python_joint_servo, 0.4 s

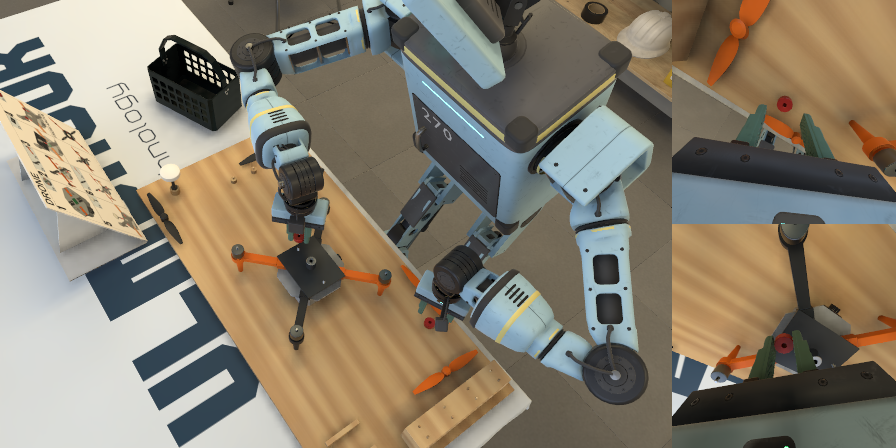R joints 94 29 -90 108 74 -87 -145, 427 -90 875, 1 0 -100, -71 71 0, 24. L joints 72 57 -87 139 -126 86 107, 273 213 818, -1 0 -100, 42 -91 0, 48. Torso joints 454. Base. Camera 815 453 1946, -37 -41 -83, -81 59 7
right.servo_j([1.646, 0.504, -1.562, 1.884, 1.287, -1.521, -2.539])
right.gripper.move(0.024)
left.servo_j([1.252, 0.989, -1.516, 2.418, -2.197, 1.509, 1.872])
left.gripper.move(0.048)
torso.move(0.454)
base.move(0.000, 0.000, 0.000)

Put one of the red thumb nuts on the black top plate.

right.servo_j([1.643, 0.491, -1.563, 1.867, 1.284, -1.518, -2.543])
right.gripper.move(0.000)
